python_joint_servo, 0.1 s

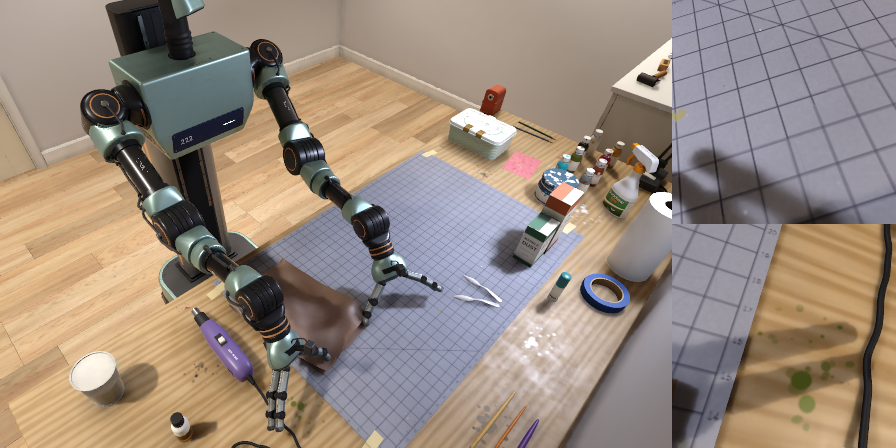R joints 53 0 48 -2 -64 70, 802 -248 24, 60 -4 -80, 26 -93 24, 126, tips 0 -101 126, 12 102 128, -12 101 129. L joints 53 -14 41 -9 -52 79, 809 76 14, 68 -11 -73, -31 -94 -15, 126, tips 0 103 125, 12 -102 129, -12 -102 129. Torso joints 566. Camera 1114 -515 916, -49 52 -70, 70 71 4
right.servo_j([0.920, 0.002, 0.846, -0.040, -1.118, 1.223])
right.gripper.move(0.126)
right.move_thumb(0.000, -0.101, 0.126)
right.move_index(0.012, 0.102, 0.128)
right.move_middle(-0.012, 0.101, 0.129)
left.servo_j([0.924, -0.237, 0.723, -0.158, -0.902, 1.370])
left.gripper.move(0.126)
left.move_thumb(0.000, 0.103, 0.125)
left.move_index(0.012, -0.102, 0.129)
left.move_middle(-0.012, -0.102, 0.129)
torso.move(0.566)

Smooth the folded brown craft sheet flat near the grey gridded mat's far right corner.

right.servo_j([0.920, 0.003, 0.839, -0.042, -1.112, 1.223])
right.move_thumb(0.000, -0.102, 0.125)
right.move_middle(-0.012, 0.102, 0.128)
left.servo_j([0.924, -0.239, 0.718, -0.167, -0.897, 1.371])
left.move_thumb(0.000, 0.103, 0.126)
left.move_index(0.012, -0.103, 0.128)
left.move_middle(-0.012, -0.102, 0.128)
